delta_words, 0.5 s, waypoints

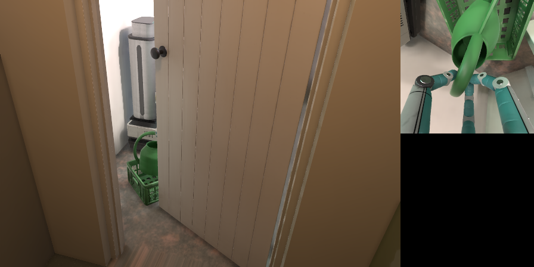R -215 1028 1730, -54 84 5, -12 -1 -99, 19, tips 0 -28 147, 11 7 143, -6 8 144. Camera 1435, 2 50 87, 100 -5 0

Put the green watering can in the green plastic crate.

R down 60 tipleft 1 close 15t500521491i503492499m501484495
